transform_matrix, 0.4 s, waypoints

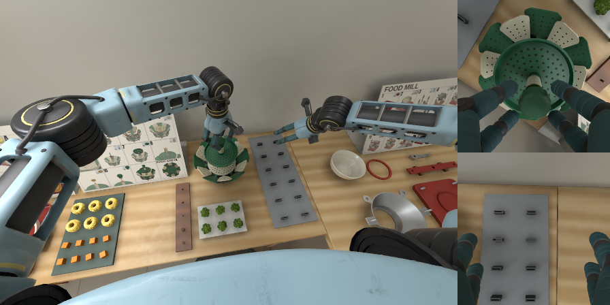R 495 -320 174, 42 2 -91, 4 -100 0, 112, tips 18 -66 131, 19 65 131, -19 65 132, -19 -65 131. L 492 -39 201, -2 -1 -100, -62 78 1, 33, tips 18 25 131, 19 -24 131, -19 -24 131, -19 24 131. Base. Head -9 57. Camera 123 -13 697, 53 -8 -84, -15 -99 0
right matrix: 0.905 0.041 0.424 0.495 0.038 -0.999 0.016 -0.320 0.424 0.002 -0.906 0.174; gripper: 0.112; thumb: 0.018 -0.066 0.131; index: 0.019 0.065 0.131; middle: -0.019 0.065 0.132; ring: -0.019 -0.065 0.131
left matrix: -0.782 -0.623 -0.016 0.492 -0.623 0.782 -0.006 -0.039 0.016 0.005 -1.000 0.201; gripper: 0.033; thumb: 0.018 0.025 0.131; index: 0.019 -0.024 0.131; middle: -0.019 -0.024 0.131; ring: -0.019 0.024 0.131
base: 0.000 0.000 0.000
head: -0.152 0.998

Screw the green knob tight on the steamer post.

right matrix: 0.905 0.041 0.424 0.495 0.038 -0.999 0.015 -0.320 0.424 0.003 -0.906 0.174; index: 0.019 0.066 0.132; middle: -0.019 0.066 0.131; ring: -0.019 -0.066 0.132
left matrix: -0.675 -0.737 -0.016 0.492 -0.737 0.675 -0.007 -0.039 0.016 0.007 -1.000 0.201; gripper: 0.034; index: 0.019 -0.025 0.131; middle: -0.019 -0.025 0.131; ring: -0.019 0.026 0.131
head: -0.150 0.998
